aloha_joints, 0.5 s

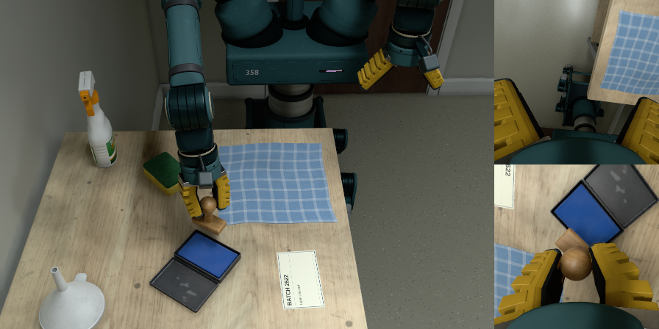R joints 0 53 -3 61 -14 53 -19, 742 -206 113, 24 10 -97, 38 -93 0, 25. L joints -17 32 -8 79 -16 74 15, 598 144 267, 0 0 -100, 0 -100 0, 87. Torso joints 131. Camera 1406 -123 866, -71 -1 -70, 0 100 -2
[-0.297, 0.550, -0.134, 1.380, -0.286, 1.290, 0.270, 1.00, 0.004, 0.927, -0.046, 1.063, -0.251, 0.917, -0.325, 0.29, 0.131]

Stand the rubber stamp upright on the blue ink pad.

[-0.296, 0.551, -0.133, 1.379, -0.286, 1.292, 0.270, 1.00, 0.028, 1.100, -0.045, 0.792, -0.235, 0.997, -0.331, 0.06, 0.131]
